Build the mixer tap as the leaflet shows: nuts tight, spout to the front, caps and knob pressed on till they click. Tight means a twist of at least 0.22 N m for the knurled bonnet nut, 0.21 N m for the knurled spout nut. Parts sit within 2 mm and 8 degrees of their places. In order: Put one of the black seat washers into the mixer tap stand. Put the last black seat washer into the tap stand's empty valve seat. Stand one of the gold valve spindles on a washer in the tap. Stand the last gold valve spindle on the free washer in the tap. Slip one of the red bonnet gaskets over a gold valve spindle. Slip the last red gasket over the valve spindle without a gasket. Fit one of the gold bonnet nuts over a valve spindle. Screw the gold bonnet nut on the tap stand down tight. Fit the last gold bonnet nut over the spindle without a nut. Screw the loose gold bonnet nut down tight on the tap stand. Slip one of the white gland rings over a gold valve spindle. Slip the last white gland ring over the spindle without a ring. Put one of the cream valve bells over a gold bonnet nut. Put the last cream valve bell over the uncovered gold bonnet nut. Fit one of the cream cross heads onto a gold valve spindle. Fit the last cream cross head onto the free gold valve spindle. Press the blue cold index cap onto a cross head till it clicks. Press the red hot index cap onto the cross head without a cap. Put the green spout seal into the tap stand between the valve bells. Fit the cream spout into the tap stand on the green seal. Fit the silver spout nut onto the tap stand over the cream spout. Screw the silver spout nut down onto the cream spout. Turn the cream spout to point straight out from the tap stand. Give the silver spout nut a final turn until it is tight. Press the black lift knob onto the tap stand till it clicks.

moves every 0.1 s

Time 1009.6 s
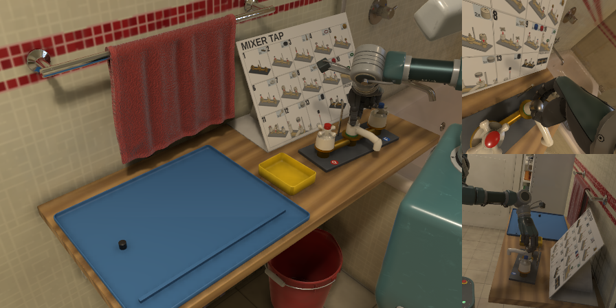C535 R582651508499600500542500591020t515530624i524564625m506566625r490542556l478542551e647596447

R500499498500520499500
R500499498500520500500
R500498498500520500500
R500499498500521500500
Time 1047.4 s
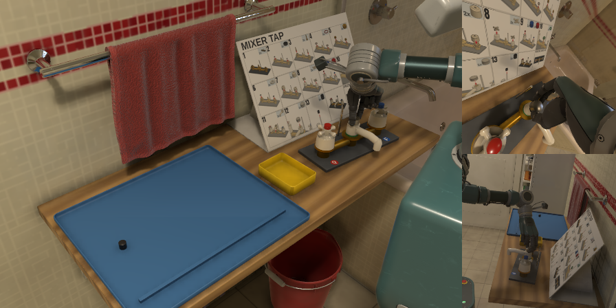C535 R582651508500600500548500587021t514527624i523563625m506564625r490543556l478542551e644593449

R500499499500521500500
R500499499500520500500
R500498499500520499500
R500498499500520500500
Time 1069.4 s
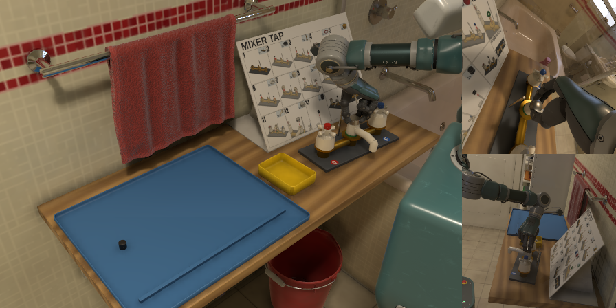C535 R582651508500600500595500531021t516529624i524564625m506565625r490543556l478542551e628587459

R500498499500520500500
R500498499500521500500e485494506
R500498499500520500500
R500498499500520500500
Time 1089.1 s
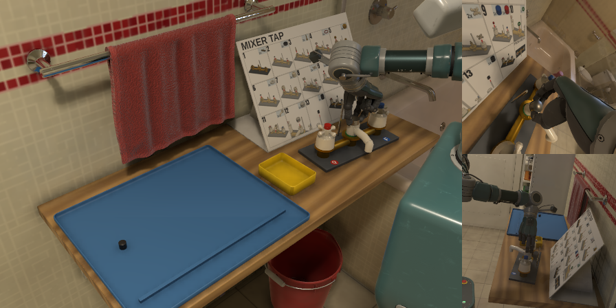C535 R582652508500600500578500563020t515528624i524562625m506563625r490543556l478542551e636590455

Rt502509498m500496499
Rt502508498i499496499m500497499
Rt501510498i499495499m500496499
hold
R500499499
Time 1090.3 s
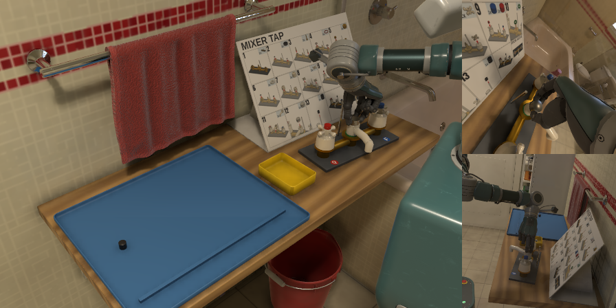C535 R582652508500600500581500559021t515527624i524562625m506564625r490543556l478542551e635589456

R500499498500513500500
R501499498500516500500
R501499498500517500500
R501499498500518500500
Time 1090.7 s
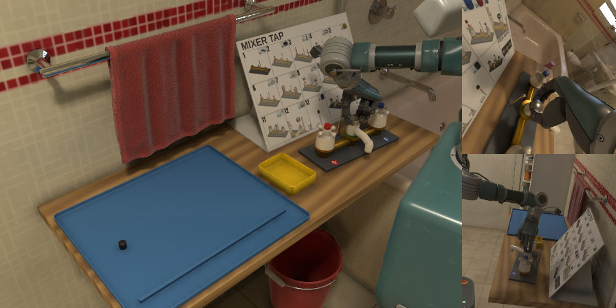C535 R582652508500600500591500541021t515527624i524562625m506564625r490543556l478542551e631588458

R500499498500518500500
R500499498500519500500
R500499499500518500500
R500499499500517500500
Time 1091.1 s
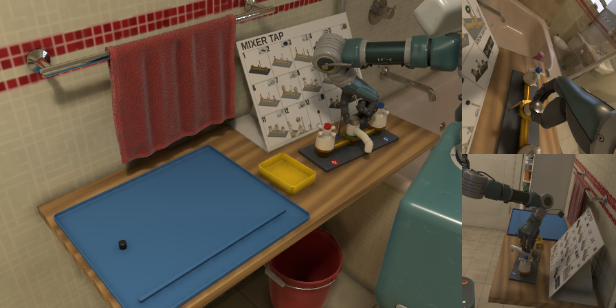C535 R582652508500600500599500516021t514527624i524562625m506564625r490543556l478542551e625587461

R500499499500516500500t502508498m500496499
R500499498500513500500t503509498m500495499
R500499498500509500500t503510497i499495498l501500500
Rm500494498
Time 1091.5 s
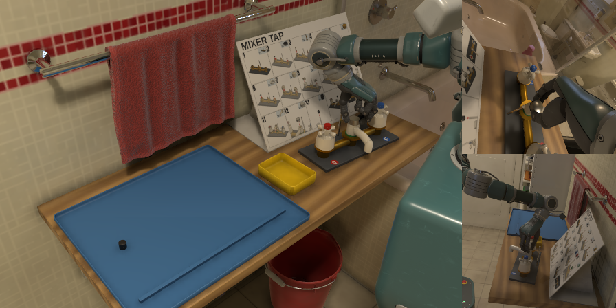C535 R582652509500600500600500498020t514528624i524562625m507564626r490543556l478542551e622586462

R500499498500502500500
Rt504510498
hold
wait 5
Rt502508498i499496499m499495499
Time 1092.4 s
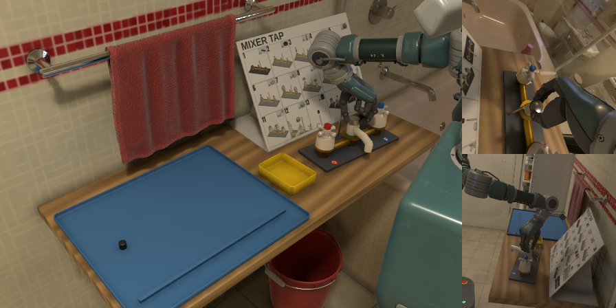C535 R582652509500600500600500496021t515527624i524562625m507565625r490543556l478542551e622586462

Rt501504499i499499499m500498499
Rt500499500i500501500m500501500
Rt500499500i500501500
Rt500498500i500501500m500502500
Rt500498500i500502500m500502500
Rt500495500i500505500m500505500
Rt500491500i500513500m500510500r500500503l500500503
Rt500493500r500498506l501498505
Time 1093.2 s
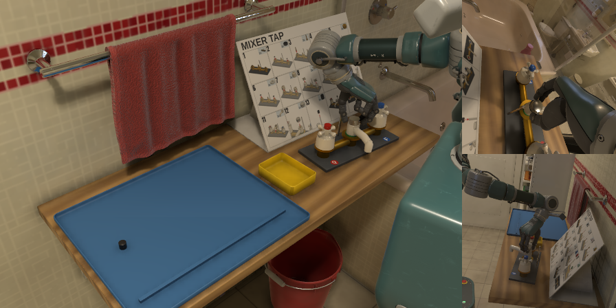C535 R582652508500600500600500496034t515522624i524569625m507571626r490543557l478542552e622586462

Ri500507500r501496505l500499503
Rm499501499r500498505l501497504
Rr500498503
Rm499500500r500500502l501499503
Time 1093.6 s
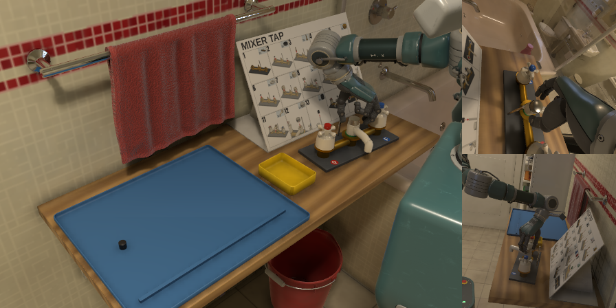C535 R582652508500600500600500496044t515517624i524576625m506576625r490540564l479539557e622586462

R500499496500499500500r500500502
R501499494500498500500
R502499491500497500500l500500501
R503499488500496500500r500500501l500500501
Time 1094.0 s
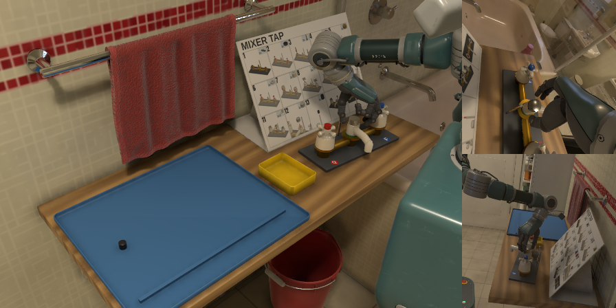C535 R583652507500600500600500499044t515517624i524576625m506577625r490540565l479539559e623586462

R504500485500495500500
R504501484500495500500
R505502483500495500500
R505502483500496500500
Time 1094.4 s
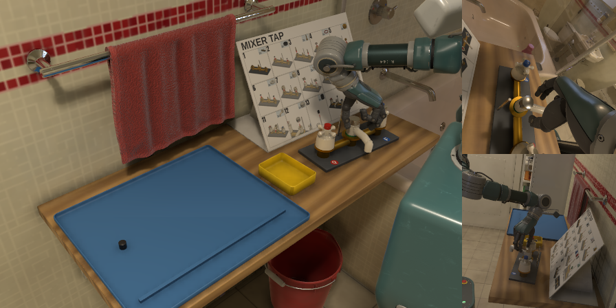C535 R584652501500600500600500506044t515517624i524576625m506577625r490540566l479539559e628588459

R505503483500497500500
R504504485500497500500
R504504487500497500500
R505504490
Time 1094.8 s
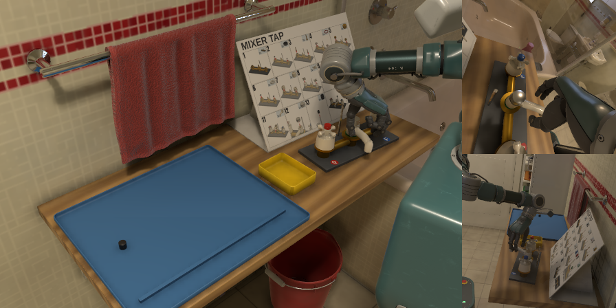C535 R586654495500600500599500511044t515517624i524576625m506577625r490540566l479539559e632589457

R505503492500499500500
R505502494500499500500
hold
hold
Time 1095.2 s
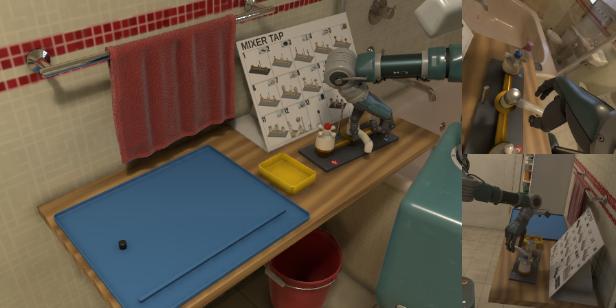C535 R588655493500600500599500512044t515517624i524576625m506577625r490540566l479539559e635590456

R500499498
hold
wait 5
R502500500500497500500
R504501500500495500500
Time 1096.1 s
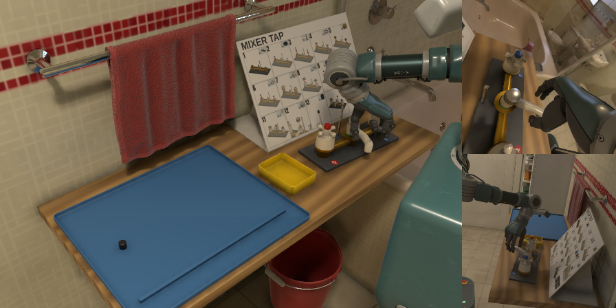C535 R588655493501600500599500514044t515517624i524576625m506577625r490540566l479539559e635590456

R505501500500493500500
R504500500500493500500
R504499500501493500500
R504500500501493500500
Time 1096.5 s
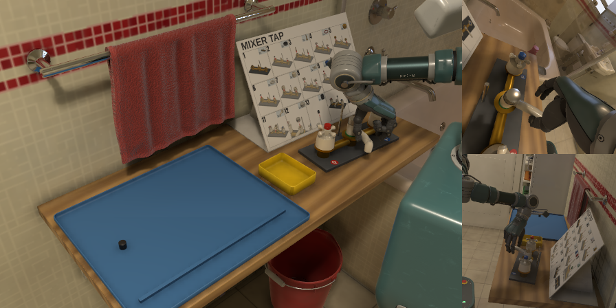C535 R590656494500600500597500524045t515516624i524576625m506577625r490540566l479539559e637591454

R504500501500493500500
R503500501500493500500
R503500501500494500500t499503500
R504499500500494500500t499504500
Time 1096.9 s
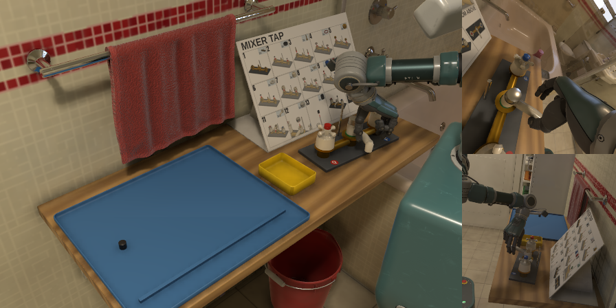C535 R591656495500600500594500533048t515514624i524576625m506577625r490540566l479539559e640591453

R504499500500494500500t499505500
R504500500500494500500t499507500
R505500501500494500500t499508500
R505500501500494500500t499510500
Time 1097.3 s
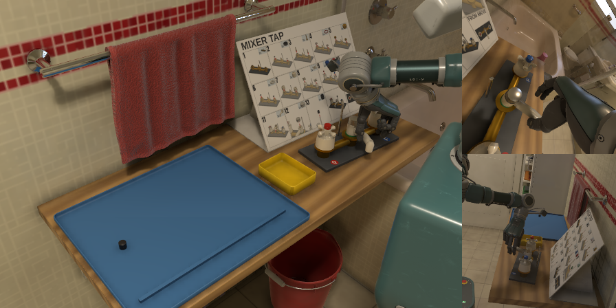C535 R591656495500600500591500541050t516511625i524576625m506577625r490540566l479539559e642592451

R506500501501494500500t499512499e507506494
R506500501501494499500t498514499e507506494
R506500501500494499500t498515498
R506500501500494499500t498517498
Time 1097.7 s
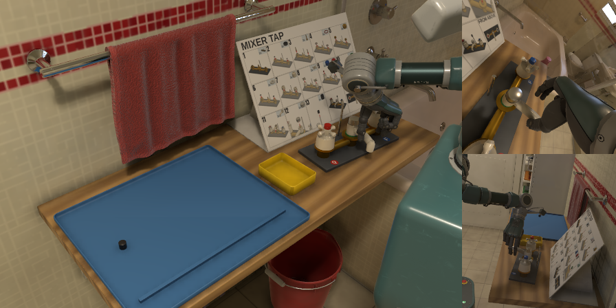C535 R592655496500600500587500549052t516510625i524576625m506577625r490540566l479539559e644594449

R506500501500495500500t497519498
R506500501500496500500t497521497
R506500501500496499500t497522497
R506500501500497499500t497524497
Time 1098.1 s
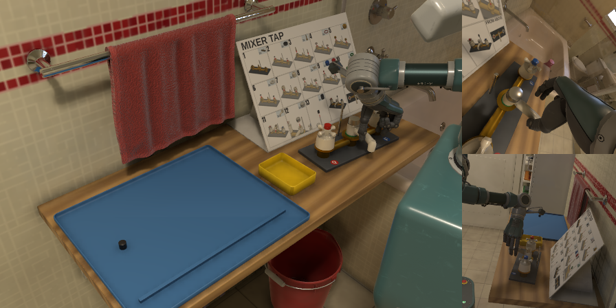C535 R593655497500600500584500555051t517510625i524576625m506577625r490540566l479539559e646594448

R506500501501498499500t496525496
R506500500501498500500t496525496
Rt498520496
Rt500505499
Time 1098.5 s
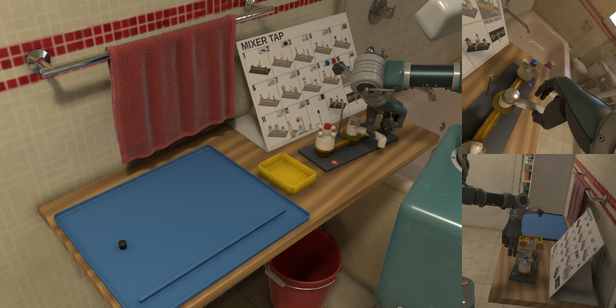C535 R595656497500600500583500556031t513531622i524576625m506577625r490540566l479539559e648595447

R499499499500500499500t501500500
Rt501496501
Rt502495501
Rt502493501
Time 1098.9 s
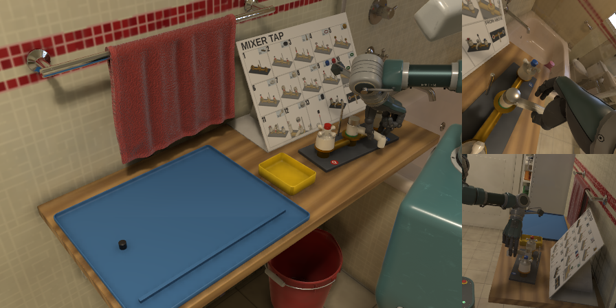C535 R594656497500600500583500556035t514526623i524576625m506577625r490540566l479539559e647594447

Rt501492501
Rt501493501
R499499499t500495501
hold
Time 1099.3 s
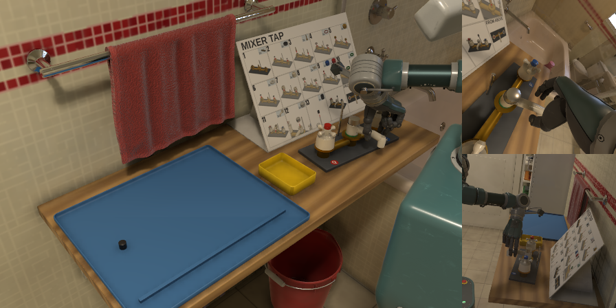C535 R594656497500600500582500557043t515518624i524576625m506577625r490540566l479539559e647594447

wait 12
R499499498t500503500i500499501m500498500
R499499498500499500500t500508500i500494501m500493500
R498499497500498500500t500511500i500489500m500489500
R498500497t500505499i500497499m500498499r500500499
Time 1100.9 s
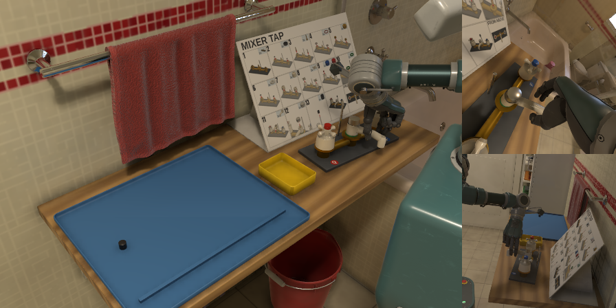C535 R594656497500600500582500558031t515524625i524571626m506570625r490540566l479539559e647594447

R498500497500499500500t500501500i500497500m500499500r500501500
R498500498500499500500t500499500i500499500m500499500
R498499498t500504500i499496500m500496500r500500499l500500499
R499499497t500501500i500498500m500498500r500499500l500500501
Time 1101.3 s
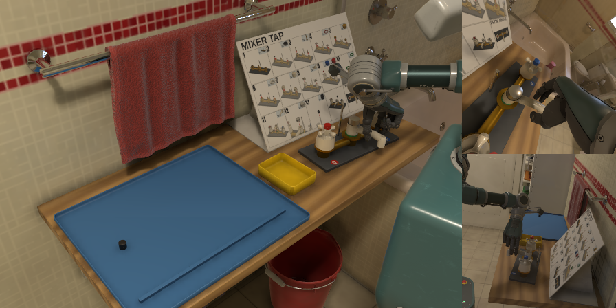C535 R593656496500600500581500559026t515526624i524567625m506568625r490541566l479539559e647594448

R499499497t500501500i500499500l500500501
R498499497t500505499i500497499m500498499r500500499l500500499
Rt501507498i500496499m500496499r500500497l500500497
R498499498l501500497
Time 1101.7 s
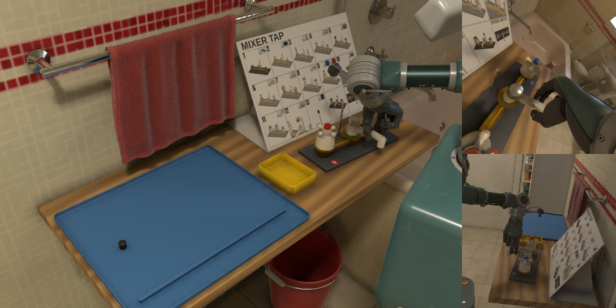C535 R592656496501600500581500559020t515531624i524565625m506567625r490540565l479539558e646594448

R498499498r500500497l501500497
R497498497r500500497
R497499497t500501500l500500498
R497499497r500500497l500500498
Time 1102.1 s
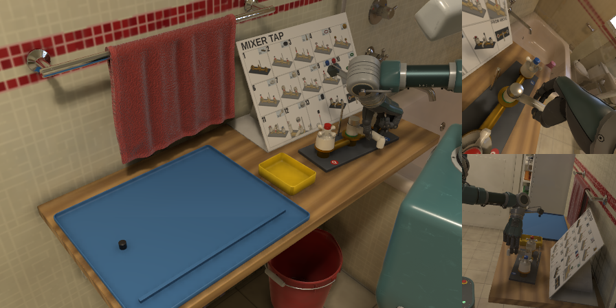C535 R592656496501600500581500558017t516534623i524565625m506567625r490540561l479539555e646594448

R497499497l500501498
Rr500501498
R497499498l500501499
Rr500501499l500501499
Rr500501499
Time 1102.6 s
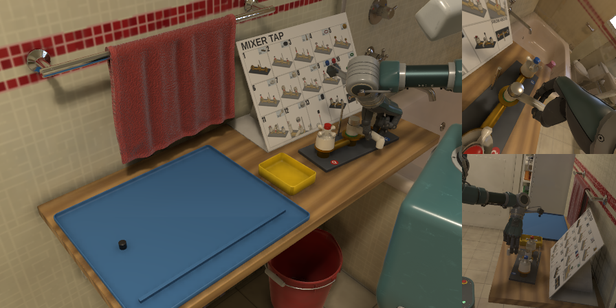C535 R592656495501600500581500558017t516534623i524566625m506567625r490541558l479541553e646594448

Rl500501499
Rr500501499
Rr499501499
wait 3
R497499498
R497499498500501501500t500502500i499496499m500496499
R496499497500503501500r500501499
R496499497500503500500l500500499
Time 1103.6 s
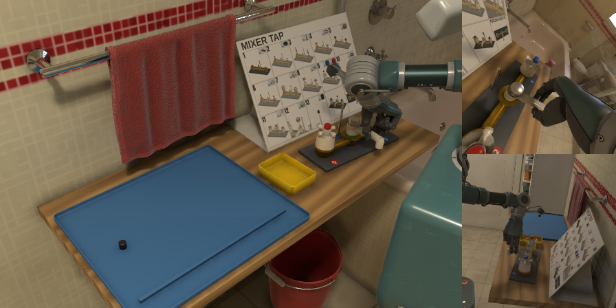C535 R591656495500600500583500556017t516535623i524566625m506567626r490542557l478541552e645594449

R496499498500503500500
R497499498500502500500t500499500
R496499498500502500500t500498500i500496499r500500501l500500501
R496499498500502500500i500497499m500497498
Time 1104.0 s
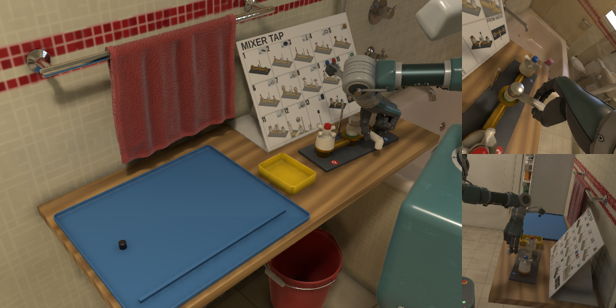C535 R591656495501600500585500553018t516534623i524566625m506567626r490543557l478541552e644593450

Rr500499502l501499502
Rt499495501i500498500m500497499r500498509l501498508
Ri500497500m500495500
hold
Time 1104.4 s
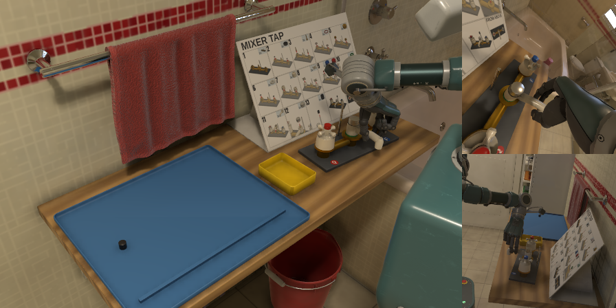C535 R590656495501600500585500553023t515530624i524567626m506569626r490540565l479539559e643593450

Ri499495500m500493500
R498500499i499495499m500493498
Ri499495499m500492498
Ri499495499
Rm500493498
Rt500497501i500498499m500496498
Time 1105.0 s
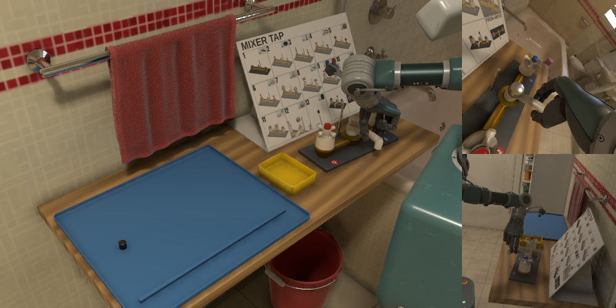C535 R591656495501600500585499553022t515529624i523565626m507566626r490541566l479539560e643593450

R498499499501499501500t500494501i500503499m500500498
R500499499501497501500t500498500i500500498m500497497
R501498501500496500500t500494500i500505499m499502498
R501496503500495500500t500492499i500509499m499506498
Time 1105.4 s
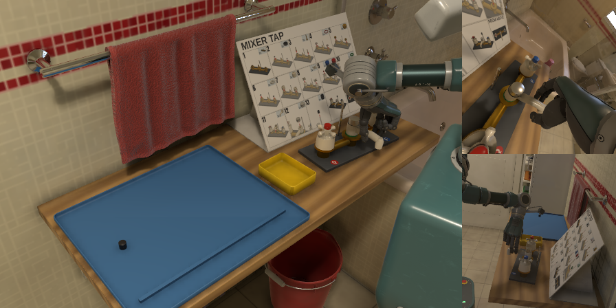C535 R591656495500600500583500555028t515525624i524568624m507568625r490541566l479539560e644593449

R498494505500493500500t500493500i500510500m499508499
R497493506500490500500i500505501m500507500
R495493509500487500500m500503501
R493494511500486500500
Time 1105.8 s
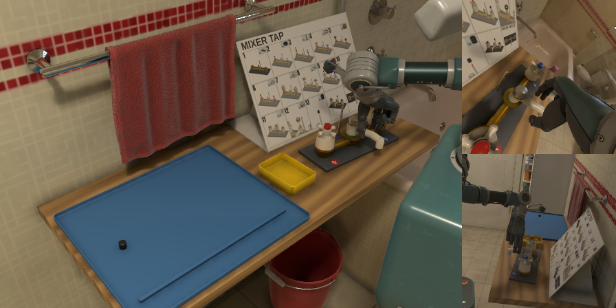C535 R589653498500600500575500566044t514518624i524577625m506576624r490541566l479539560e645594448

R491495512501485500500m500500501
R489496512501485500500
R490497512500486501500
R490497511500486501500t500501500i500499500m501499500
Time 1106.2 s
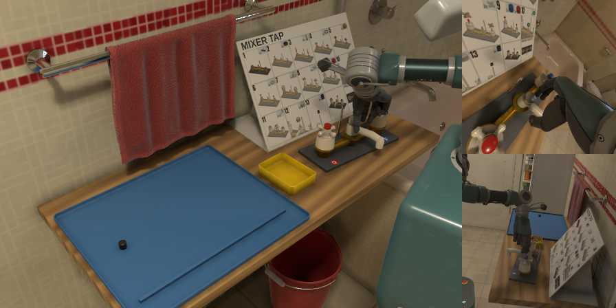C535 R585652504500600500560500580044t515518624i524576625m506576625r490541566l479539560e645593449

R492499509500487500500
R493500507501489500500t500502500i500498500m500498500
R494500506501491500500t501503500i500499500m500499500
R496499504501494500500t501507499i500497500m500497500r500500498l500500498
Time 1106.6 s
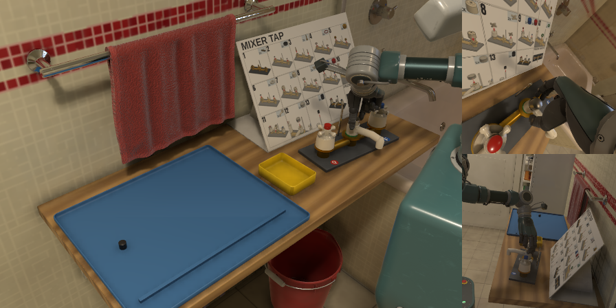C535 R582652507500600500547500588040t515519624i524575625m506575625r490541566l479539560e645593449

R498499502500497500500t500501500i500499500m500500501r500499500l500499500
Rt500504500i500497500m500498500r500500499l500500499
Rt500498500i500499500m500499500r500500501l500500501
R500499498t500498500i501500500m500499500
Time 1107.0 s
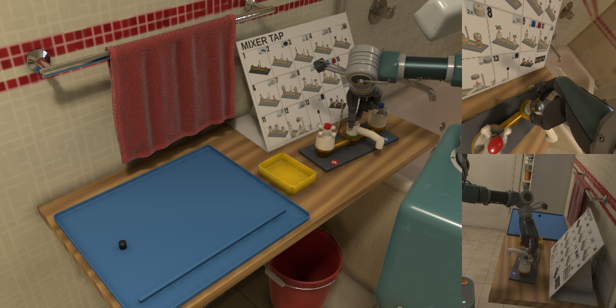C535 R582652508501600500544500590035t515523624i524572625m506573625r490540566l479539559e645593449

Ri500501500
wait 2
R501499498
hold
R501499499
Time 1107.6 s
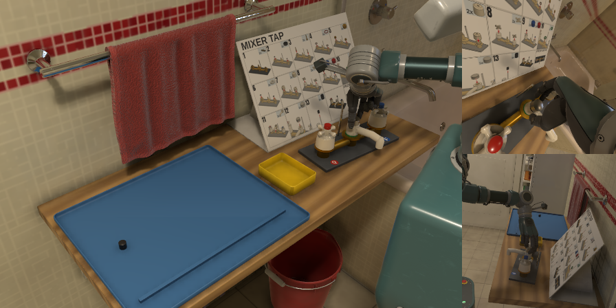C535 R582652508501600500544500590037t515521624i524573625m506573625r490540566l479539560e645593449

hold
hold
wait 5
Rt500504500i500496500m500495500
Rt500505500i500495500
